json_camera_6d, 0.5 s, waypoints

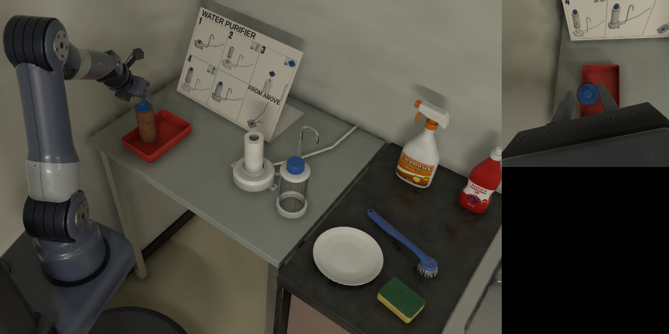R -326 -212 1494, 19 20 96, 93 26 -24, 45. Camera 1109, 1 -69 -72
{"arm": {"position": [-0.326, -0.212, 1.494], "rotation": [0.300, -0.944, 0.138, 0.935, 0.262, -0.241], "gripper": 0.045}}

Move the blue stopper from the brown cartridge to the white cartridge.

{"arm": {"position": [-0.326, -0.199, 1.505], "rotation": [0.300, -0.944, 0.138, 0.934, 0.262, -0.241], "gripper": 0.032}}
